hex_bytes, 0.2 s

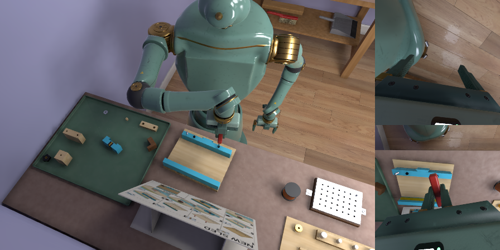R 96 894 516, 0 100 -1, 99 0 -15, 15. L 422 1455 866, 0 100 0, 99 0 -17, 110. Base. Camera 1871, -3 85 53, 100 3 0

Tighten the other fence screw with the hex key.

7F47F8800802800D4AFFF800800800800800800000800800800
